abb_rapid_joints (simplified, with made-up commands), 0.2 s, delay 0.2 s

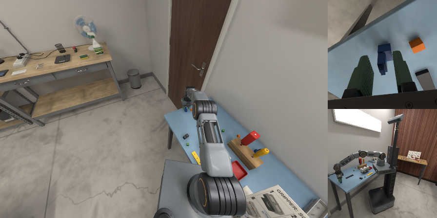R joints -8 74 48 0 58 -8, 668 82 873, -1 0 -100, 27 -96 0, 32. Torso joints 594. Base. Camera 15 178 1617, 63 10 -77, 16 -99 0
MoveAbsJ [-7.8,74.2,48.0,-0.3,58.3,-7.5], v10, fine, tool0;
g_MoveTo 32.2;
Set_torso [594.5];
Set_base [0.0,0.0,0.0];

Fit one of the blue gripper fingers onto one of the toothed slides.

MoveAbsJ [-7.9,77.7,43.8,-0.3,58.7,-7.4], v100, fine, tool0;
